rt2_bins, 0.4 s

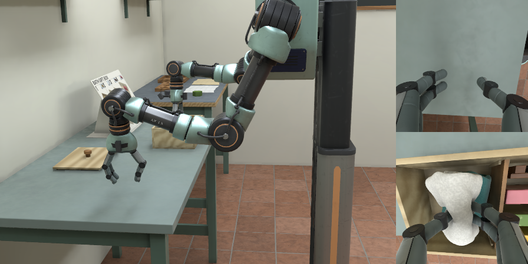R 480 -512 87, 0 10 -99, -1 -99 -10, 23, tips 0 -20 145, 12 20 146, -12 20 146. L 512 197 85, -1 -17 -98, -100 -1 1, 50, tips 0 34 146, 12 -33 147, -12 -33 147. Base. Camera 110 1551 563, 13 -96 -24, -99 -13 -2

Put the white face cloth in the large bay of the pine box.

0 128 129 130 128 128 128 172 128 118 130 128 139 129 128 138 129 128 128 128 128 128 128 154 128 128 128 128 128 128 128 128 128 128 128 128
